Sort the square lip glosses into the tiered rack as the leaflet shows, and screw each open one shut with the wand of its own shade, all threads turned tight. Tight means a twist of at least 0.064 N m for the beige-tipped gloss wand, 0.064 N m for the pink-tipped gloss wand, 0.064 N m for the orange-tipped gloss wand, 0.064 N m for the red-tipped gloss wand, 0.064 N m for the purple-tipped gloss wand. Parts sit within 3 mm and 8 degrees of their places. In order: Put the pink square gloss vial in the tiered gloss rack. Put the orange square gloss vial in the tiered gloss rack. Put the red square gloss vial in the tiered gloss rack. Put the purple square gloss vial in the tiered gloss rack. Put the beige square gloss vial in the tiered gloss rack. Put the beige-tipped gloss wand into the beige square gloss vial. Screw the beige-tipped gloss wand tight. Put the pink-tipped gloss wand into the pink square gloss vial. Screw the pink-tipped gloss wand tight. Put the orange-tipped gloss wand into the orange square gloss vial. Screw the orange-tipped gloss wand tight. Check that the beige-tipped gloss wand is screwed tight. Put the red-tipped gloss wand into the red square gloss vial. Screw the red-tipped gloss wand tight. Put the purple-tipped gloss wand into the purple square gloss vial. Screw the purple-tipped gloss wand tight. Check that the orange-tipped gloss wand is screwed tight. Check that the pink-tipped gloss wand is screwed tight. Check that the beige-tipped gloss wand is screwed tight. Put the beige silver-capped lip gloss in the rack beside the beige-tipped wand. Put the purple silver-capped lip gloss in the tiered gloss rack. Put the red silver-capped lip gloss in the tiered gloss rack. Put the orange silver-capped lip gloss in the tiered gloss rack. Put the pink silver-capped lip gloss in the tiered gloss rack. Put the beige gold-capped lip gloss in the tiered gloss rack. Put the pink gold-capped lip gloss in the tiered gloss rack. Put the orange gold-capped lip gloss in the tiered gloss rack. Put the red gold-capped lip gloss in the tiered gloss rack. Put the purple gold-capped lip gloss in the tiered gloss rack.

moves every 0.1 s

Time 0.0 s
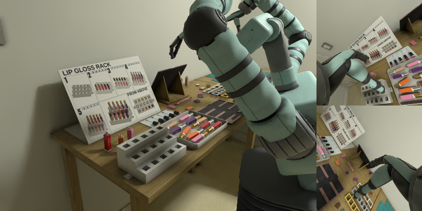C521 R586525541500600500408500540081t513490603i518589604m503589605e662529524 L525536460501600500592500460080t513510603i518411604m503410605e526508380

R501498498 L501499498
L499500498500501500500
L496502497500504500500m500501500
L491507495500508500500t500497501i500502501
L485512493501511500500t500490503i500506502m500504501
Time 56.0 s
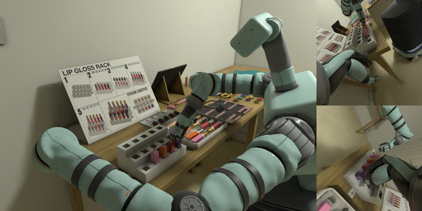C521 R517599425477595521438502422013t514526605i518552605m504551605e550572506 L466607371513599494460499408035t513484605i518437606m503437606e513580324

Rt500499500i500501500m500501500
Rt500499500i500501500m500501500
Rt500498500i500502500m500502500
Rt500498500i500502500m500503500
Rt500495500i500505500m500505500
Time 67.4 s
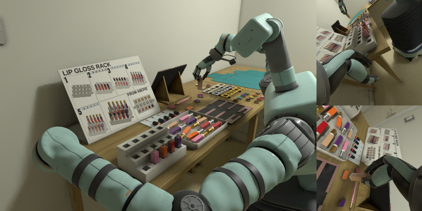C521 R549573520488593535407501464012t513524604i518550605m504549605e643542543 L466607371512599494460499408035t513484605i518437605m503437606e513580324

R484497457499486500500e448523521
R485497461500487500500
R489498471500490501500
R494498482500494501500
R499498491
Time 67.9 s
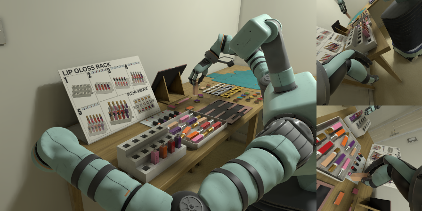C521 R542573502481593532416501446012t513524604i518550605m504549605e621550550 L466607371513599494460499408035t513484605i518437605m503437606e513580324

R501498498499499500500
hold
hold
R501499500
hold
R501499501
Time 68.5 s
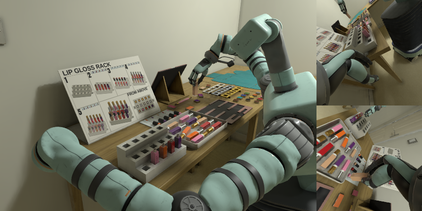C521 R542573501481593531417501445012t513524604i518550605m504549605e621550550 L466607371513599494460499408035t513484605i518437606m503437606e513580324

hold
hold
hold
Rt500515495i500492497 B500504500
B500516500
B500531500
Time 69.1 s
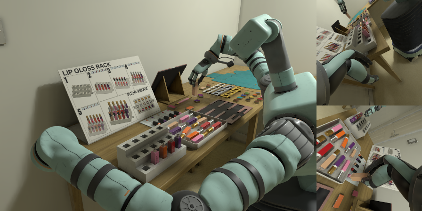C521 R541573500481593530417500445012t513524604i518550605m504549605e620550547 L465606369512599493460499408035t513484605i518437605m503437606e511580321

B500543500
B500550500
B500552500
B500547500
B500537500
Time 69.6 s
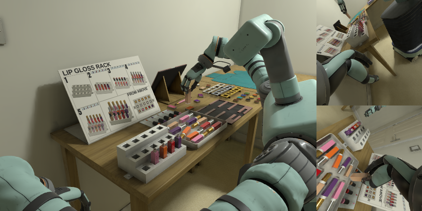C521 R530573474481593531417501445012t512524604i519550605m504549605e609550523 L454607343513599494460500408035t513484605i518437606m503437606e501580297

B500522500
hold
hold
hold
hold
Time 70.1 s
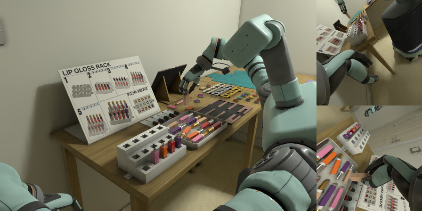C521 R528573470481593530416501445012t512524604i519550605m504549605e608550518 L452607340512599494460499408035t513484605i518437605m503437606e499580292

hold
hold
hold
hold
hold
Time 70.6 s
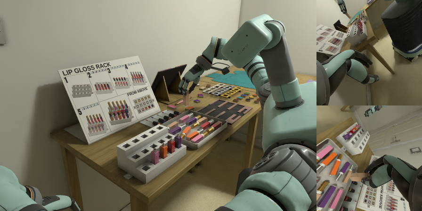C521 R528573470481593531417501445012t512524604i519550605m504549605e607550518 L452607339513599494460499408035t513484605i518437606m503437606e499580292

R501500500 L501497499
Re499498500 L501493499e499500505
R501499500e500495500 L502490500e499499507
Re501493499 L503488500e500493506
Re501492499 L502487500e501486505
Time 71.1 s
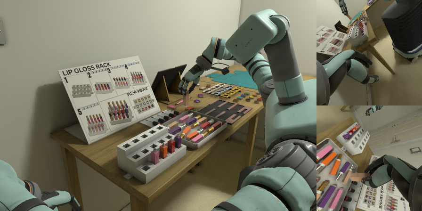C521 R528573470481593531417501445012t512524604i519550605m504549605e608548518 L452603339512599494460500408035t513484605i518437606m503437606e499578293

Rt502515495e501491499 L501485500500500501500e501482505
R501500500e502490499 L501484500e502480505
Re502489499 L502483500e501479506
R501500500e501488499 L502481500e501477507
Re501489499 L501480500e502476508
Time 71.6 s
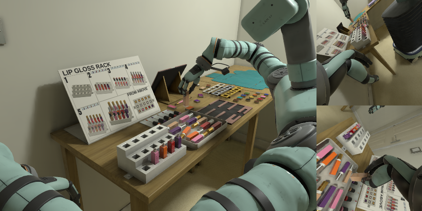C521 R528573470481593531417501445012t513525604i519550605m504549605e611541517 L453594339512599494460499408035t513484605i518437606m503437606e501566295

Re501489498 L501479500e501476509
Re501490498 L501478500e501476509
Re500491498 L501478500e501476509
Re500492498 L501477500e501476509
Re500492498 L501477500e501476509
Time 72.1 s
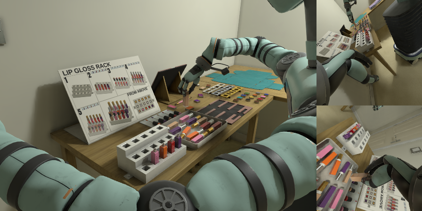C521 R528574470481593531416501445012t513525604i519550605m504549605e613535516 L452582339512599494460500408035t513484605i518437605m503437606e502552298

Rt501513496e500493498 L502480500e501478510
Rt501511498i499494498m500495498e501492497 L502480501e502478511
R501498500e501491497 L501479500e502476512
R502498499t501513497i499493498m500494498e501492496 L501480500e501476512
Rt501515495i499491497m500494497e501493496 L501482500e501477512
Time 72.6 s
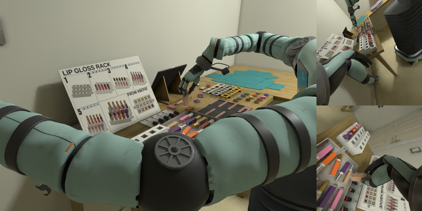C521 R528573469481593531417501445013t513524604i518550605m503549606e614529514 L452572339512599494460500408035t513484605i518437606m503437606e504538303

Rt500510497i499494498m500495498e501493496 L501483500e501478513
Rt500510497e501493496 L501484500500500500500e501479513
R501498500e500495497 L502486500e500482511
Rm501494497e500497497 L502488500e500486510
L501489501
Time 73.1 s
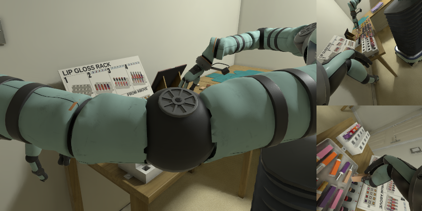C521 R528573470481593531417501445010t514526604i518548604m503550606e615526512 L452564339512599494460500408035t513484605i518437606m503437606e505528307

Rt499509497e500497499 L501491500e499491508
R501497499 L501494500
L501494500500500500500
L502498500
R501497500
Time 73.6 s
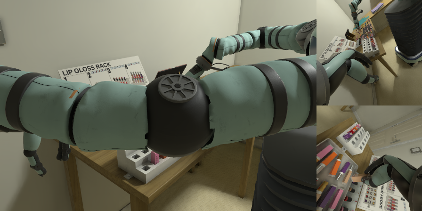C521 R528573469481593531417501445010t514526604i518548604m503549606e615525512 L452562339513599494460500408035t513484605i518437606m503437606e505526309

hold
Rt498509497i500497499
hold
R500498497 L502497500500499500500
R498498490500498500500 L503498501500497500500
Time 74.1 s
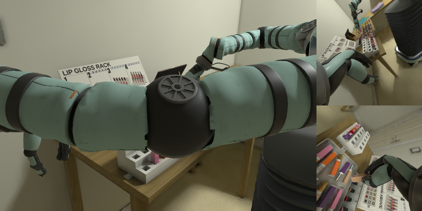C521 R528573469481593531417501445010t513526604i518548604m503550606e615525512 L452562339513599494460500408035t513484605i518437606m503437606e505526309

R494498480500496500500 L503499502499493501500
R490498467500494500500 L503500502499488501500
R486498457500492500500 L504500503500485501500
R484497454500491500500 L504501504500484502500
R484497453500491500500 L504501504500483502500
